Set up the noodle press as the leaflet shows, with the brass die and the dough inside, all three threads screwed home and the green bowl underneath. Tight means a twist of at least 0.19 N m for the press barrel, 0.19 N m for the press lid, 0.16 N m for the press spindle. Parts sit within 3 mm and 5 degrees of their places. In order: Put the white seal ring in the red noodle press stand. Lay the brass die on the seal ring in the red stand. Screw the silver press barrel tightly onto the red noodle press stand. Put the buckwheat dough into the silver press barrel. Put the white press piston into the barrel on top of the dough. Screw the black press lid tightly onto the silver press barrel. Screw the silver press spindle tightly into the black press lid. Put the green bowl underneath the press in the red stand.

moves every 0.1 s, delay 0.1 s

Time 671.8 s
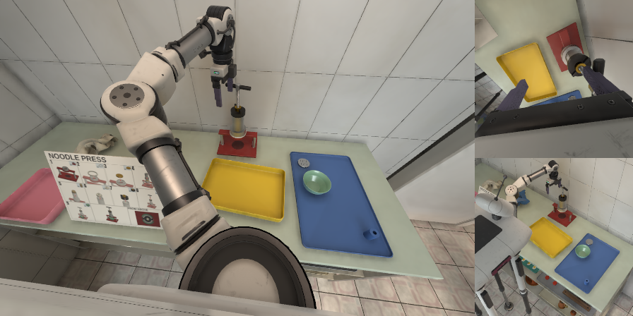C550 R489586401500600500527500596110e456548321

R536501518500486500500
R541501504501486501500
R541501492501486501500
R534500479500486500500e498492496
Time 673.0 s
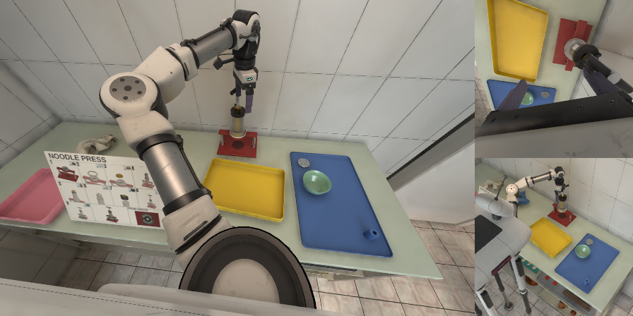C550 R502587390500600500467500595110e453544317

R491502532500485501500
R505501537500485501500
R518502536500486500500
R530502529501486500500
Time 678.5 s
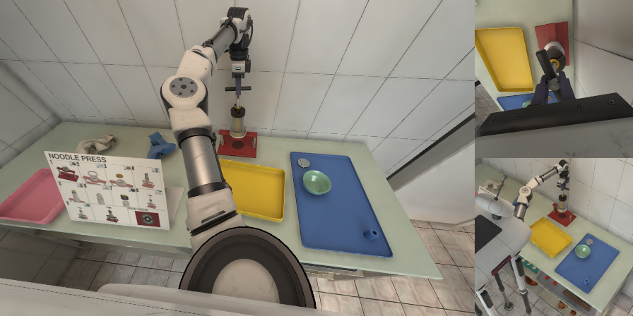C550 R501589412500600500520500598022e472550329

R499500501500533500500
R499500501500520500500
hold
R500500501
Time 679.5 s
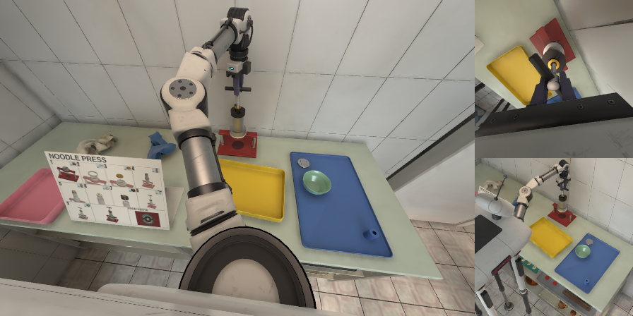C550 R501589412500600500545500589024e472551329

hold
hold
R500494500
R500484499500501500500
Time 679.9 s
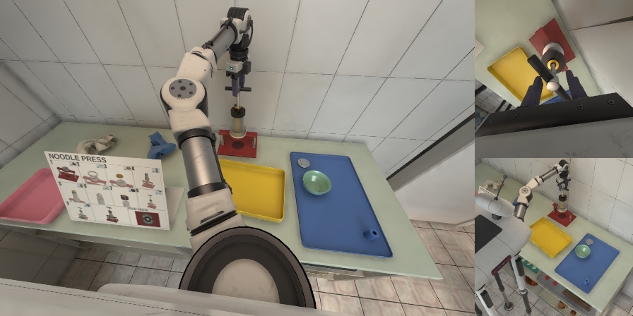C550 R501588413500600501548500588047e472551329

R505472494499505500500e511485498
R514463486499513501500e511479495
R525473475498523502493e501483493
R535497464498532502500e484493492
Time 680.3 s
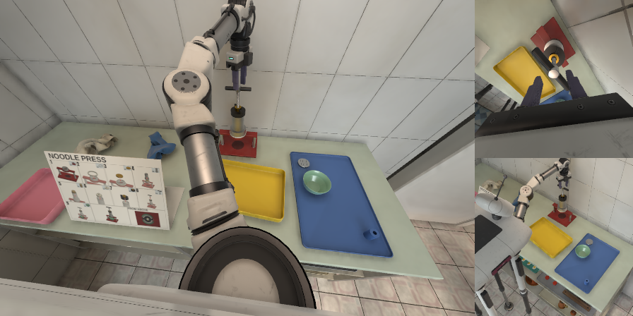C550 R504576409499600500558501581047e475544328

R539521459497537502500e477503493
R541532457497539503500e480509495
R542535457497539503493e487512499
R542536458498538503500e493513502
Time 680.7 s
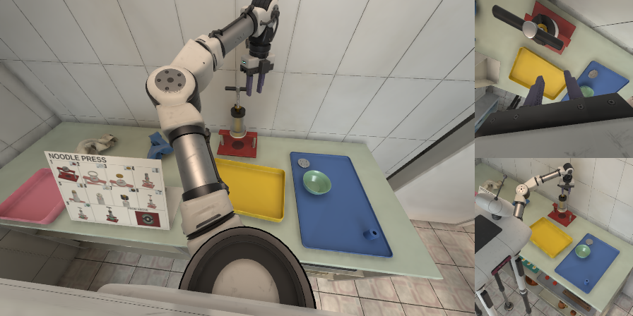C550 R520584393494600498590506542034e467546326

R541536459498538503500e498513504
R541537459499538503500e502513506
R541537459500538503500
R542536459500538503500
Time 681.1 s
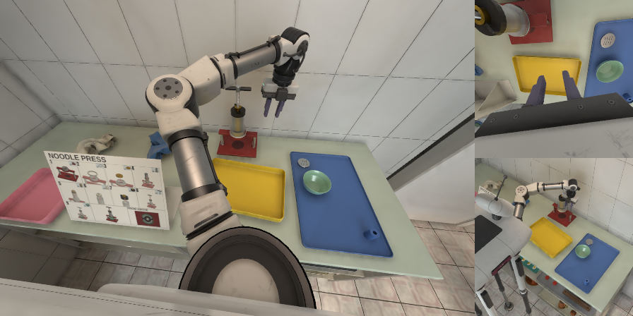C550 R536599376489599501599511490034e467551328

R542535460501538503500e516514511
R543535460501538503500e520512511
R543535460502538503500e523511511
R543535460502538503500
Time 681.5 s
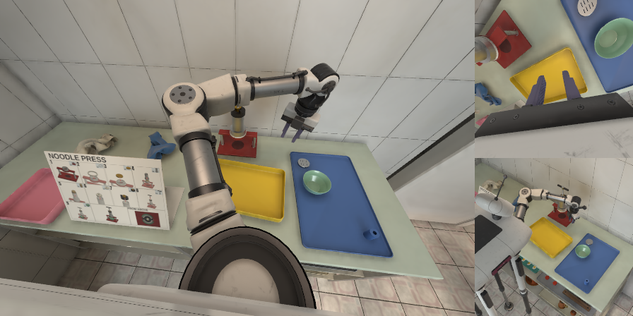C550 R553613360487599510580516442034e475556332

R543534460502538502500
R543534459502538501500
R544534459503538501500e535513509
R545534459504538501500e538512508
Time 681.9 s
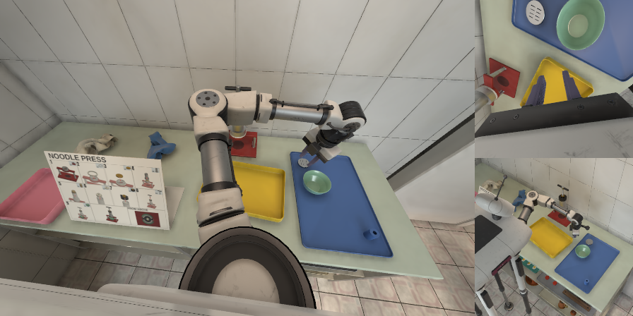C550 R571627343492598519538521410034e488563337

R541535463503535500500e537514506
R533538469502529500500
R521538479502520499500
R511534489501511499500
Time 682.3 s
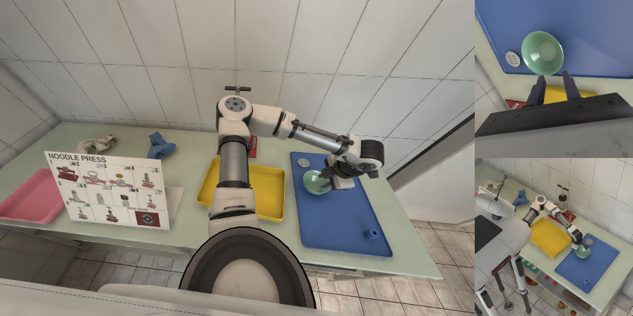C550 R586642329501597525495525403034e501569339

R504523496
R501511499
hold
hold
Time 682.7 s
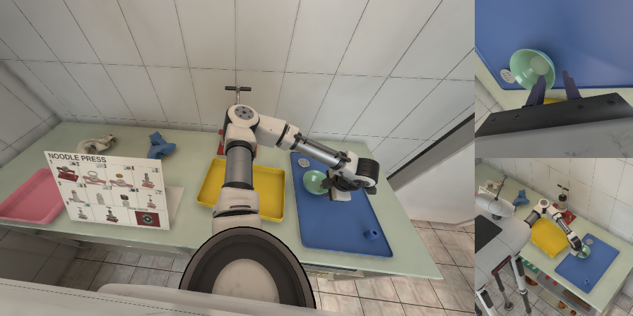C550 R588650327503597525489526404034e502573339

hold
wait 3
R500510504
R500520506e501507501
R500525507
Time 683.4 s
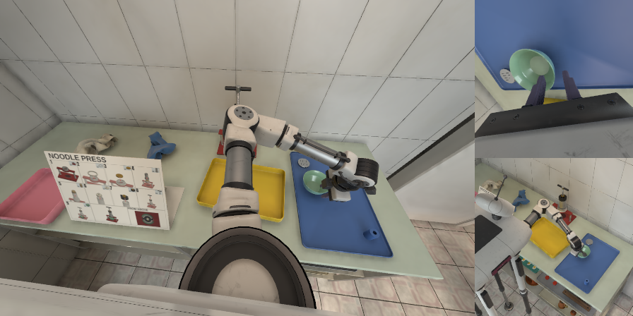C550 R588652328503597525489525404034e502575339

R501522506
R500515504
hold
R500500500
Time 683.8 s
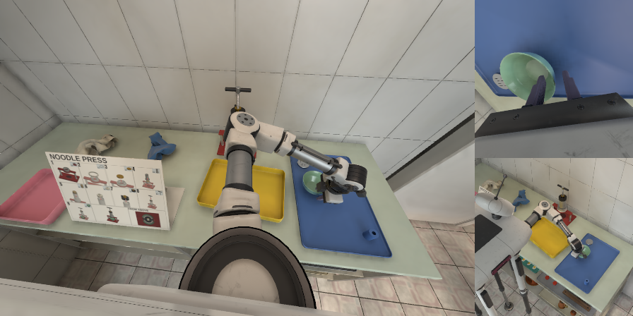C550 R588661330503597525489525404034e502579339

R500499499500500500493
hold
R500500500
hold
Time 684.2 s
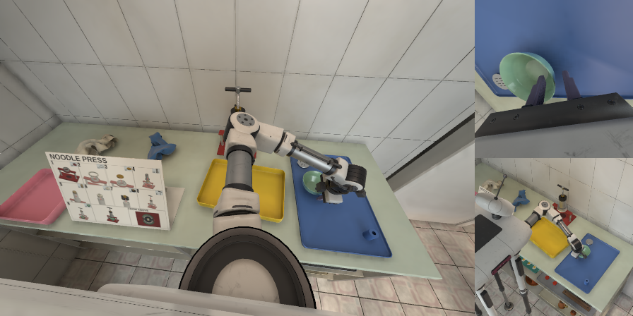C550 R588660330503597525489525404031e502579339

R500500500500500500493
hold
R500500500500500500493
hold
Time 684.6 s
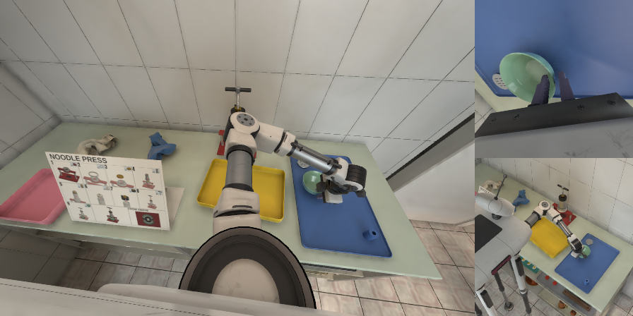C550 R588660330503597525489526404014e502579339

R500500500500500500495
hold
R500500500500500500497
hold
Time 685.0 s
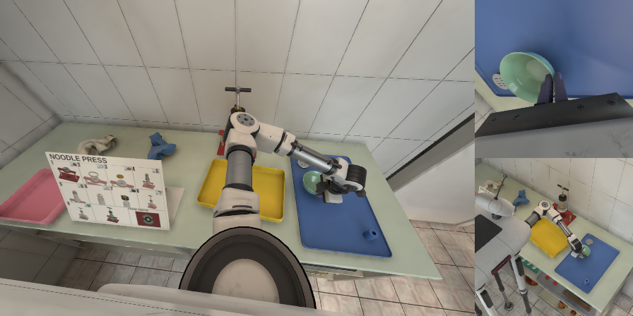C550 R588660330503597525489525404005e502579339

R500498500
R500489500
R500478500
R501472500
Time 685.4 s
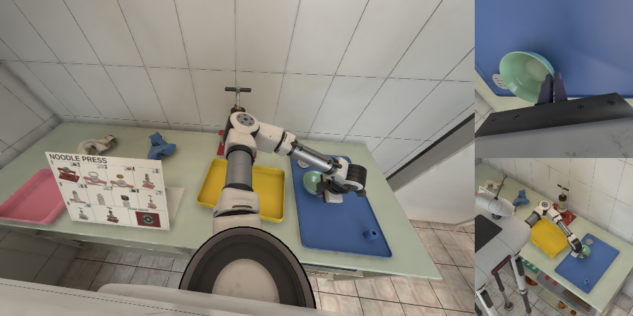C550 R588658330503597525489525404005e501577339

R500473500e498484499
R500482501e499487499
hold
R500499500
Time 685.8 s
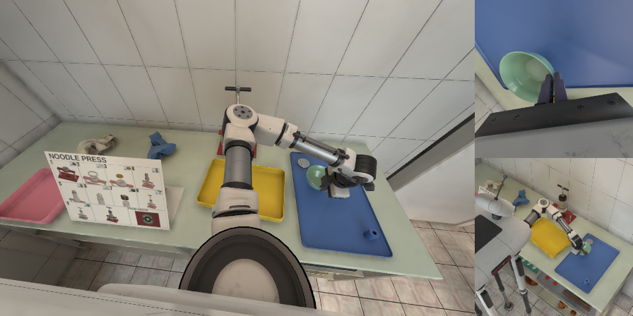C550 R588648330503597525489525404005e501572339

hold
hold
R494494504
R485490510
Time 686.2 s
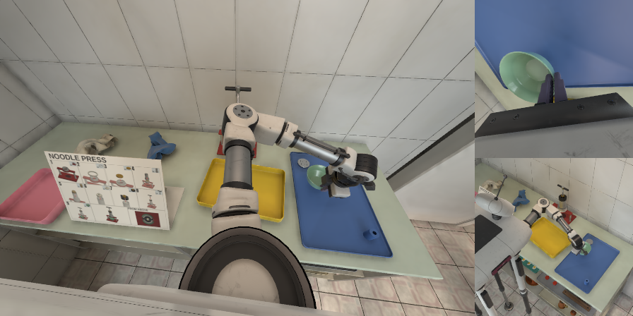C550 R587648330503597525489525404005e500572339

R470491521
R458497529e452493494
R448500536e443494490
R446501538e443494486
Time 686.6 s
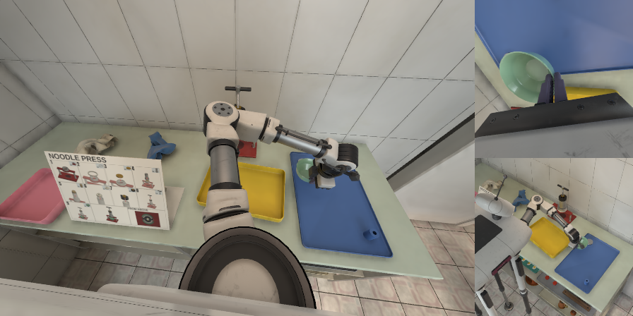C550 R572646341503597525489525404005e482569337

R450501535e448495484
R456502530e459497485
R460502527e463498485
R462504525e467499485
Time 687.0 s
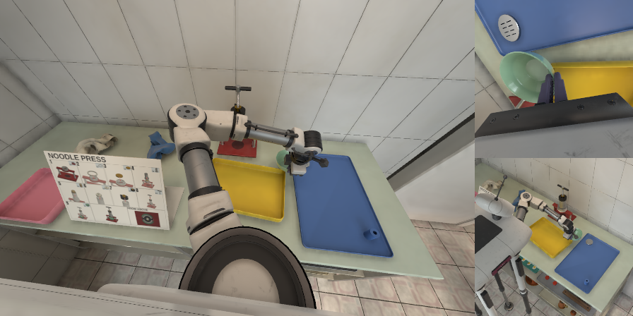C550 R554647354503597525489525404005e464568331

R463505524e471501485
R464503524e473501485
R464504524e475501485
R464504523501500500500e477501485
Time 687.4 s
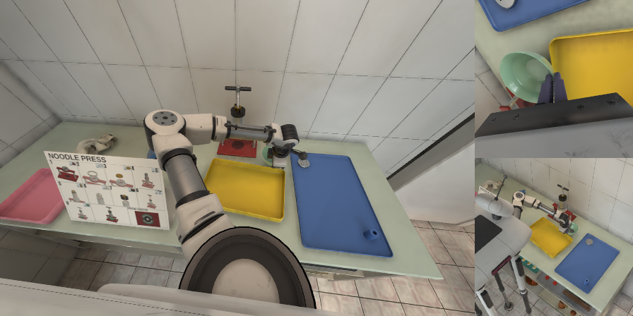C550 R539648364503597525489525404005e453569324

R467505520e481502487
R471504517e483502488
R474505514e487501490
R474505514e486501489
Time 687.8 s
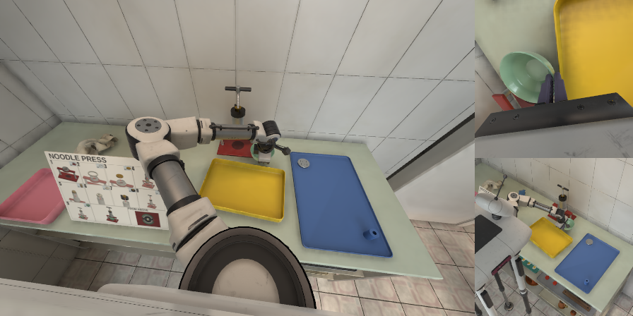C550 R526651371503597525489526404005e446570319

R474505513e488502490
R474505514e488503490
R474505514e488503490
R475505514e491503492
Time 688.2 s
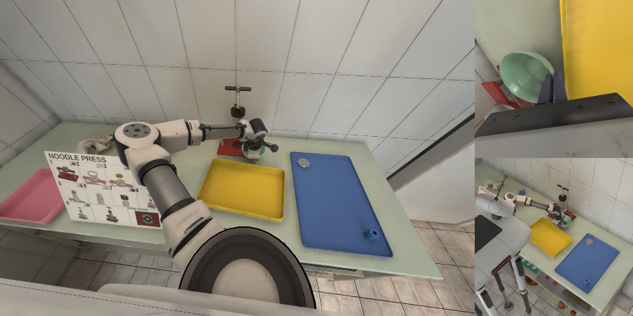C550 R516653377503597525489526404005e441571316

R475504515
R477503516
R479501517
R482500517
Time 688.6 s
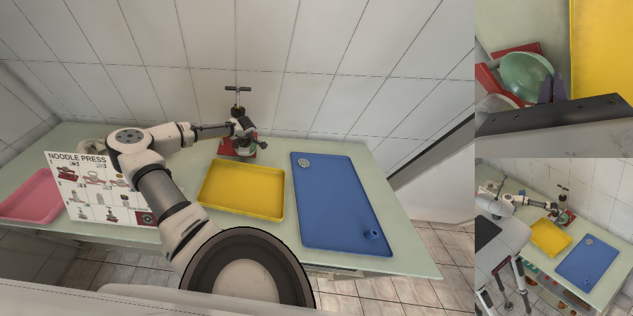C550 R507655383503597525489525404005e438572313

R484500518
R485500518501500500500
R486501520503500500500e500501500
R488503520506500499500
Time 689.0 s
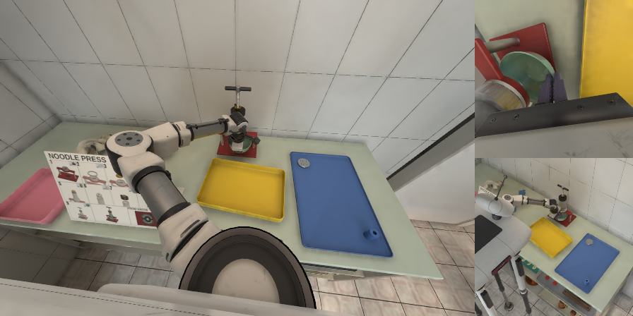C550 R501655391503596526489527404005e438573313

R493505519510500499500
R498506516512500498500
R501504509509500499500
hold
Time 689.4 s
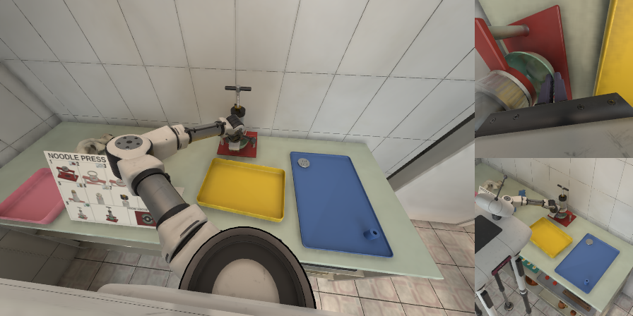C550 R499657397505592539490539408005e436576312

R500500500
hold
hold
hold
hold
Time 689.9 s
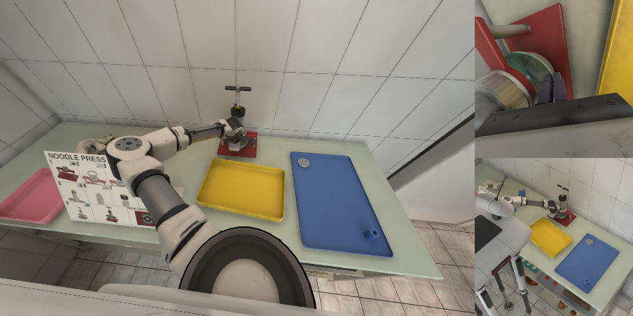C550 R499657397505592539490539409005e436576312

R501500501
R501502501
R500503501
R500503501500500500523
hold
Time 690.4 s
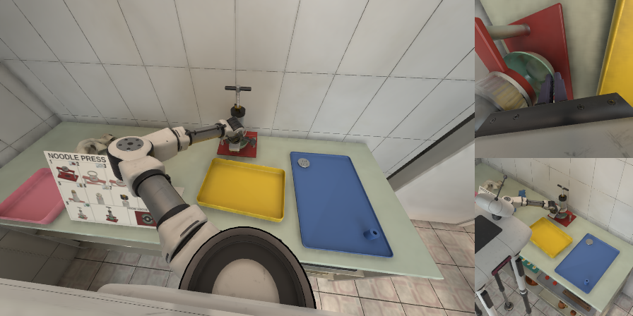C550 R499658398505592539490539409005e437577312

R500501500
hold
hold
hold
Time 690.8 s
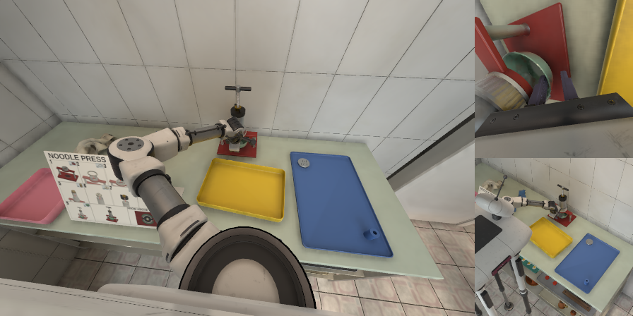C550 R499658397505592539490539409028e437577312

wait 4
R500491496
R499481490
R498472484e490480488
R498467479e488476484
R497462474e487472480
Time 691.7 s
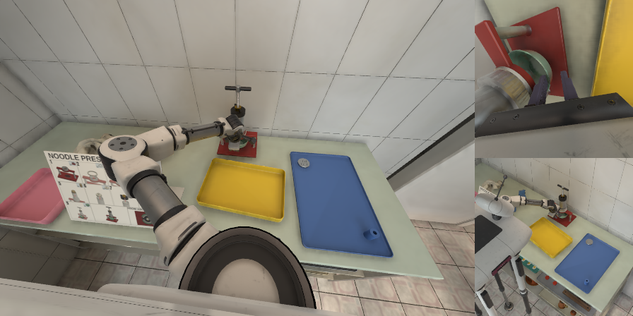C550 R499651393505592539490540409028e433571308

R497463469500500500532e487472477
R498467473
R499476480
R499488490
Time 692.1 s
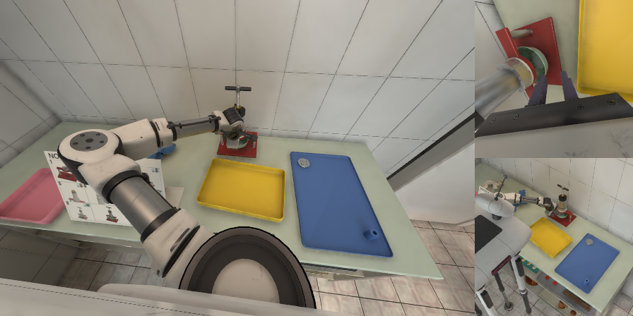C550 R498636382505592540490540409041e429561300

hold
hold
hold
hold
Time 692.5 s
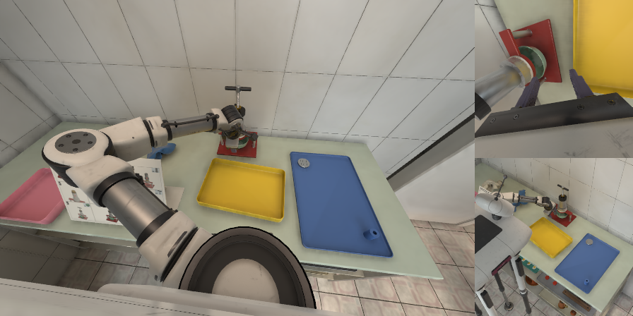C550 R497634380505592540490540409060e428561299

hold
hold
hold
hold
